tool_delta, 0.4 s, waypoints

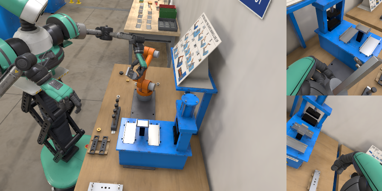R -268 546 556, 1 100 -1, 97 -1 -26, 66, tips 15 6 125, 23 87 126, 6 87 125, -10 40 66, -21 39 59. L -16 669 980, -47 82 -32, -79 -23 57, 26, tips 15 -17 124, 15 -72 125, 7 -45 63, -10 -43 56, -22 -42 51. Base. Camera 1005, 4 64 76, 100 -6 0

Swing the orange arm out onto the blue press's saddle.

R500501501500500500501t500500500i500501500m500500500r500500499l501500500 L487439479521511471485t505459486i506536485m500500500r500500500l500500500 B500500500
